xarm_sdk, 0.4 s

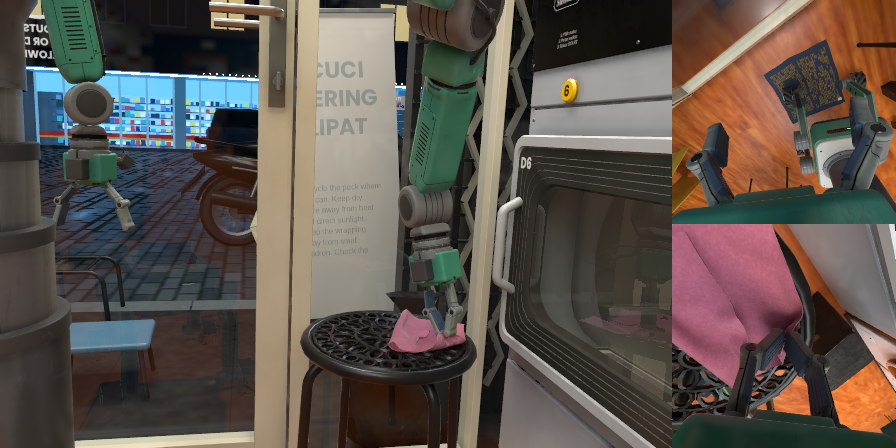R 482 -459 488, -17 -22 -96, -58 -77 28, 3. L 441 172 630, 0 0 -100, 0 -100 0, 116. Base. Camera -419 -417 811, 97 17 -16, 18 -98 4
right.set_servo_cartesian([481.6, -458.9, 488.0, 163.8, 0.1, -37.0])
right.set_gripper_position(24)
left.set_servo_cartesian([441.2, 172.0, 630.1, -179.9, 0.1, 0.0])
left.set_gripper_position(850)
base.move(0.0, 0.0, 0.0)

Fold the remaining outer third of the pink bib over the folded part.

right.set_servo_cartesian([489.5, -436.0, 488.5, 154.9, 0.0, -26.6])
right.set_gripper_position(0)
left.set_servo_cartesian([441.1, 172.0, 630.1, -180.0, 0.1, 0.0])
base.move(0.0, 0.1, 0.0)
